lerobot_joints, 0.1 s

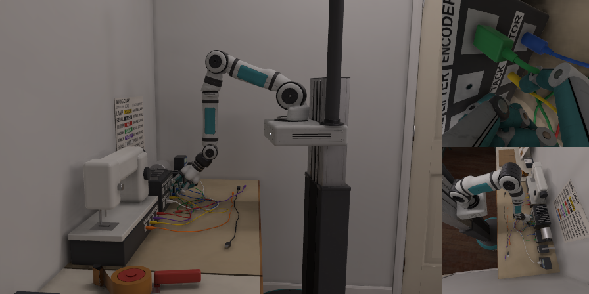R joints 18 59 120 -15 -39 -144, 571 -124 70, 64 -3 -77, -59 62 -52, 29, tips 0 25 111, 20 -6 141, -16 -19 79, -11 15 141, -28 -9 147. Torso joints 814. Base. Camera 384 1657 561, -1 -99 -15, -100 1 0
{"j1.pos": 18.3, "j2.pos": 59.4, "j3.pos": 120.0, "j4.pos": -15.4, "j5.pos": -39.4, "j6.pos": -143.9, "grip.pos": 19, "thumb_x.pos": 0.0, "thumb_y.pos": 25.3, "thumb_z.pos": 111.3, "index_x.pos": 19.7, "index_y.pos": -6.2, "index_z.pos": 141.1, "middle_x.pos": -16.0, "middle_y.pos": -18.5, "middle_z.pos": 78.8, "ring_x.pos": -10.9, "ring_y.pos": 14.8, "ring_z.pos": 141.0, "little_x.pos": -27.5, "little_y.pos": -9.2, "little_z.pos": 147.0, "t1.pos": 813.8, "forward.pos": 0.0, "left.pos": 0.0, "turn_left.pos": 0.0}

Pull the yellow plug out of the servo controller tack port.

{"j1.pos": 18.2, "j2.pos": 62.9, "j3.pos": 117.3, "j4.pos": -15.1, "j5.pos": -40.3, "j6.pos": -144.2, "grip.pos": 18, "thumb_x.pos": 0.0, "thumb_y.pos": 28.3, "thumb_z.pos": 106.7, "index_x.pos": 15.7, "index_y.pos": -5.2, "index_z.pos": 139.1, "middle_x.pos": -15.2, "middle_y.pos": -18.9, "middle_z.pos": 83.1, "ring_x.pos": -7.9, "ring_y.pos": 11.8, "ring_z.pos": 139.1, "little_x.pos": -28.0, "little_y.pos": -9.4, "little_z.pos": 147.2, "t1.pos": 813.8, "forward.pos": 0.1, "left.pos": 0.0, "turn_left.pos": 0.0}
